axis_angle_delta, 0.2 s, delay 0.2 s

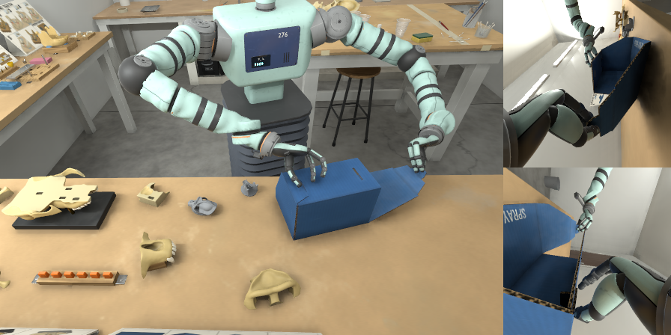R 543 -52 156, 83 15 -54, 4 95 32, 35, tips 3 11 103, 17 46 105, 3 71 105. L 554 269 108, 78 -39 -49, 2 80 -60, 0, tips 13 -27 102, 17 -38 104, 3 -38 102. Base. Camera 993 -299 655, -72 16 -67, 26 96 -4

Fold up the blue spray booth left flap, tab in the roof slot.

right position: 0.1 0.0 -0.4; rotation: 0.84 0.54 0.02 1.0; gripper: 3.7; thumb: 1.0 -0.2 0.0; index: 0.0 0.0 0.0; middle: 0.0 -0.1 0.0
left position: 0.1 0.2 -0.3; rotation: 0.77 0.64 0.02 0.1; thumb: 0.2 -2.2 -0.9; index: -0.3 1.9 -1.1; middle: 0.1 0.9 -0.3
base: 0.0 0.0 0.0
